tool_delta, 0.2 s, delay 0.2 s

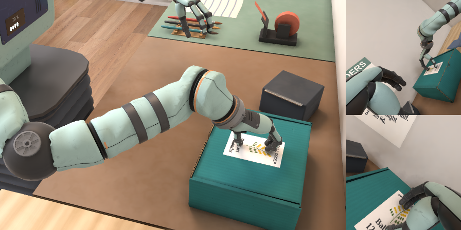R 167 544 576, 12 96 24, 98 -8 -16, 43, tips 15 10 105, 17 65 106, 3 66 105. L 58 440 863, 31 87 -39, -54 50 68, 60, tips 13 -3 105, 18 -75 106, 3 -76 105. Base. Camera 642, 0 63 78, 100 0 0

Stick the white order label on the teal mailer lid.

R481497498500500500499t495501499m500500500 L500500500500500500499t500500500i500500500m500500500 B500500500
